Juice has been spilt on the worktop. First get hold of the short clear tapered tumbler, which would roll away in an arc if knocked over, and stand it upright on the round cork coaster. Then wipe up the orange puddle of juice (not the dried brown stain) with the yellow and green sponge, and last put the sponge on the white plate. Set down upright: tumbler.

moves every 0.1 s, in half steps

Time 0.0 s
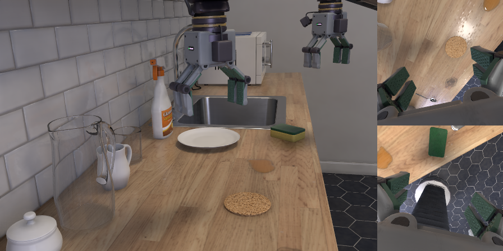C517 R600537520500600500586500551112e696508533 L511541425500600500586500551112e552484332

R504498499 L504496499
R510496500 L499502506501500502500
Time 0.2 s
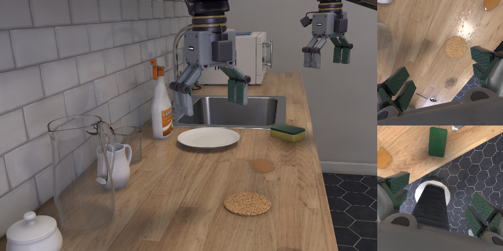C517 R600537520500600500586500551112e696508533 L511541425500600500586500551112e552484332

R521496501e514494504 L493512513
R542496505e538478513 L478522530505496503500e469534525
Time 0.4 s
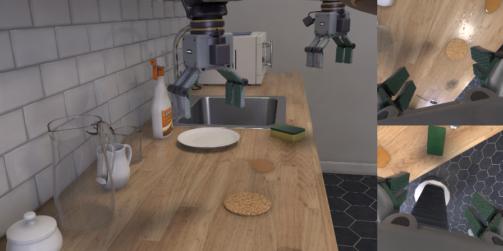C517 R602537520500600500586500551112e698508533 L510543426500600501586500551112e550486333

R565498504e565464517 L464534551508494507500
R572494507e575460517 L459530558508496507500
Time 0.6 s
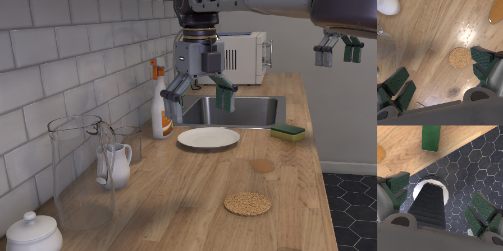C517 R610537521500600501586500551112e705504535 L504548434497600504584500554112e546491337

R568500505e564468510 L466524553507496505500
R558494502e553474506 L466512547508496507500
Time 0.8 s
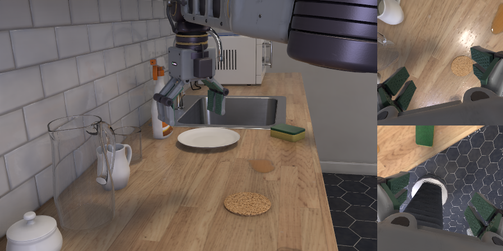C517 R615537522500600500586500551112e713500537 L501549438496600506584500554112e541498341

R557498501 L468516543507496505500
R557496504 L465508546507496505500
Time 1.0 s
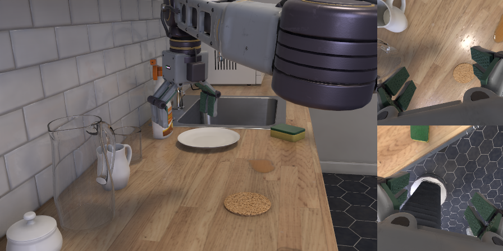C517 R623537522500600500586500551112e719499537 L496552444495599509583500556112e538508346

R557498504 L466508550506496508500e474590564
R555496505 L466508553506496508500
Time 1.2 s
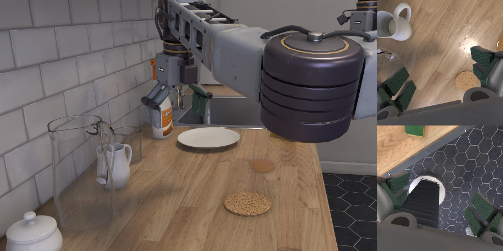C517 R628537522500600500586500551112e725500538 L492553450492599511582500557112e536517352

R555496505 L457506562508496507500
R554498503 L448506572509496508500
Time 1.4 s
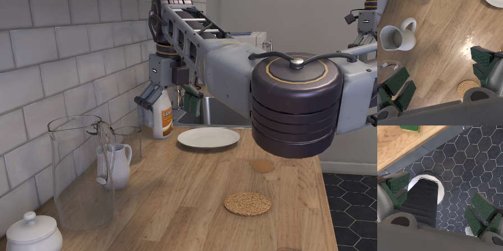C517 R634537523500600500586500551112e731500538 L486554457491599514581500559112e534525359

R542498502 L442506582510494510500
R530498502 L441506586512494511500
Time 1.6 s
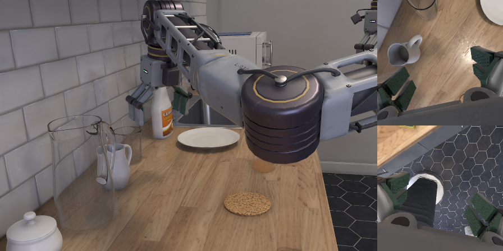C517 R638537523500600500586500551112e735501538 L481555464488598516580500560112e532531370

R516498500 L439508587512494511500
R507496499 L438506586512494511500
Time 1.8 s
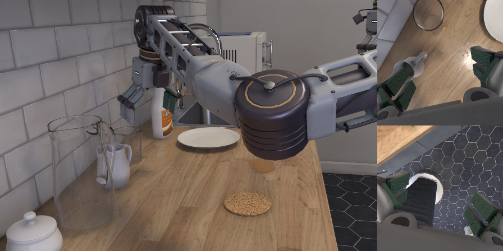C517 R639537523500600500586500551112e737501538 L473557476484597520578499562112e532534380

L439512584512494511500
L443520579510492513500
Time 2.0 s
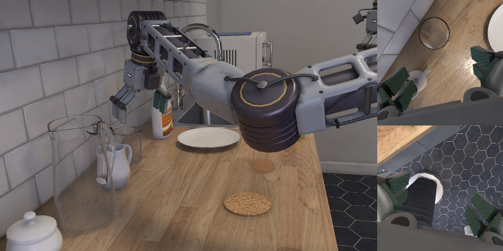C517 R639537523500600500586500551112e737501538 L466559486481595524577499564112e532535391

L452526569507494509500
L464530554
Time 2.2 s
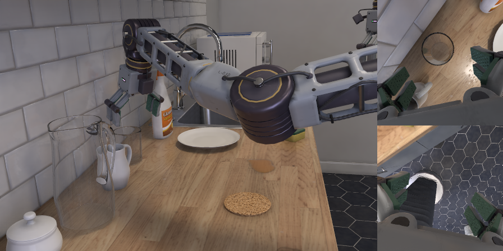C517 R639537523500600500586500551112e737501537 L461563493479595525576499565112e533534400

L475526536
R503498498 L485516520
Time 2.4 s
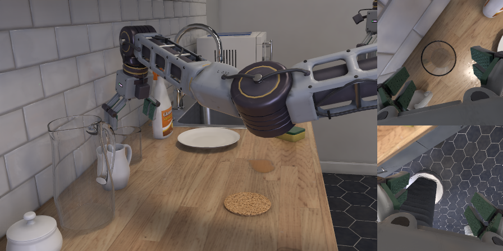C517 R639537523500600500586500551112e737501537 L458566497479594525576499565112e535534406

L495506509
hold
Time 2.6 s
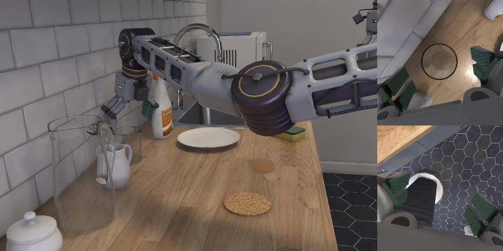C517 R639537523500600500586500551112e737501538 L457567497478594525576500565112e535534408

hold
hold
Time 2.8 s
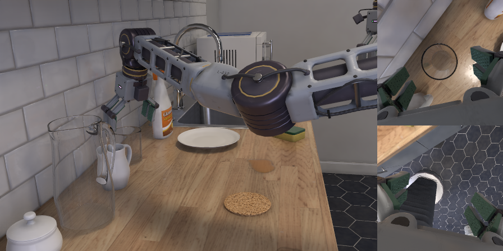C517 R639537523500600500586500551112e737501538 L457567497478594526576500566112e535534407

L503496498
hold
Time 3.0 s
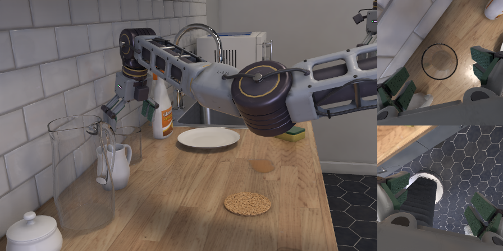C517 R639537523500600500586500551112e737501538 L457567497478594525576500566112e535534407

hold
R506496498 L506492498
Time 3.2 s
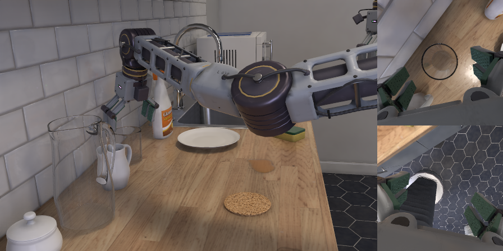C517 R639537523500600500586500551112e737501538 L457567497478594526576500566112e535534407

L506492495
L505494496
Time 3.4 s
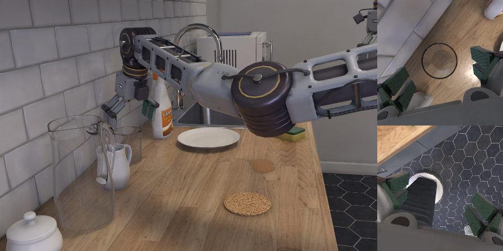C517 R640537523500600500586500551112e737501537 L458567497478594525576500566112e535534407

R504496499
hold
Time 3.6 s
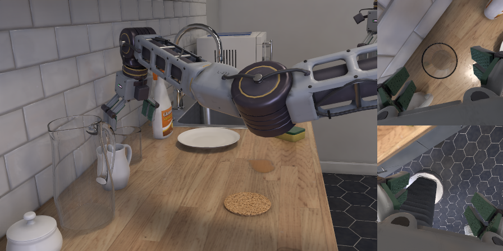C517 R640537523500600500586500551112e737501537 L457567497478594526576500566112e535534407

hold
L503502500
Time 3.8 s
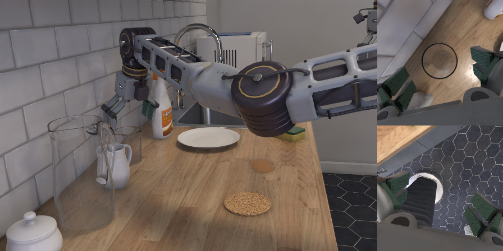C517 R640537523500600500586500551112e737501537 L457567497478594526576500566112e535534407

L501514502
L498530504
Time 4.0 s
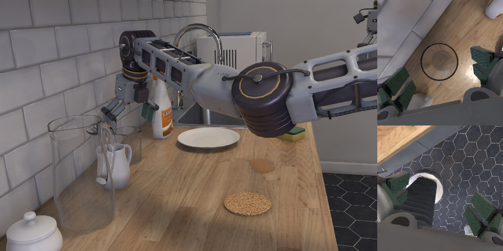C517 R640537523500600500586500551112e737501537 L457569497478594525576500565112e535534407

L493542508
L493544508
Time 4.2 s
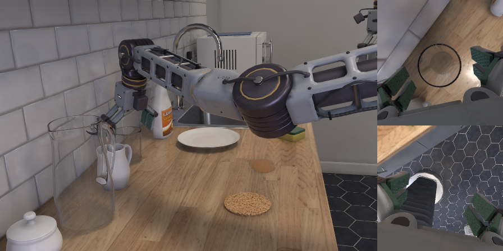C517 R640537523500600500586500551112e737501537 L456575499478594525576500566112e536535409

L493540508
L497528505
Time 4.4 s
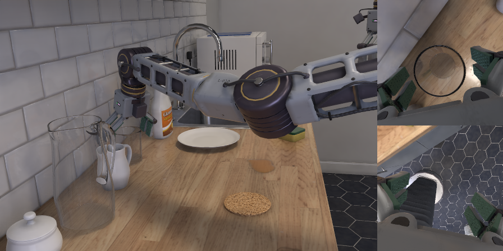C517 R640537523500600500586500551112e737501537 L455579499478594525576500565112e537536411

L500514503
L503504500
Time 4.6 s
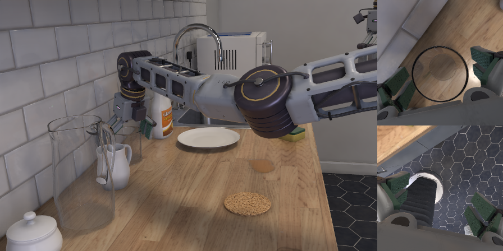C517 R640537523500600500586500551112e737501537 L454581500478594525576500565112e537536412

hold
L503496498
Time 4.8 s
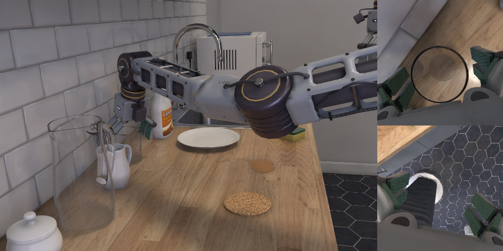C517 R640537523500600500586500551112e737501537 L454582500478594526576500565112e537536412

hold
L504496499501500502460
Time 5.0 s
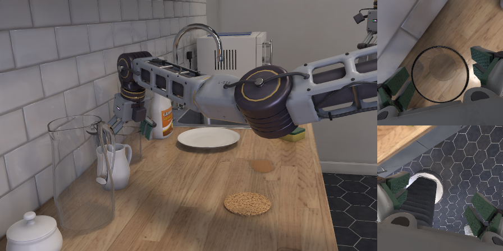C517 R640537523500600500586500551112e737501537 L454582500478594526576500565112e537536412

L504494499501500502460
L503494498500500500460
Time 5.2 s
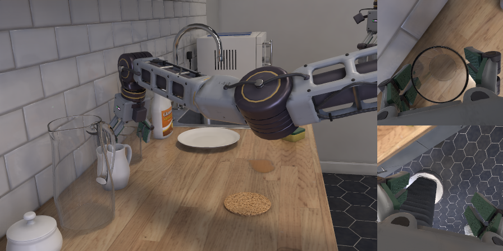C517 R640537523500600500586500551112e737501537 L454582500477594526576500565086e537537412

L503494498500500500466
hold
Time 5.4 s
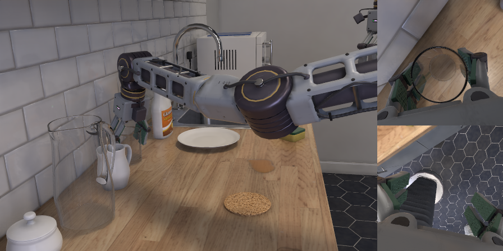C517 R640537523500600500586500551112e737501537 L454581500477594526576500565077e537536412

hold
hold
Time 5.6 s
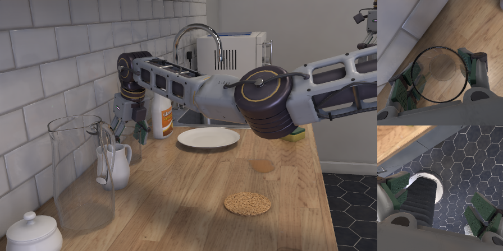C517 R640537523500600500586500551112e737501537 L454581500478594526576500565077e537537412

hold
hold
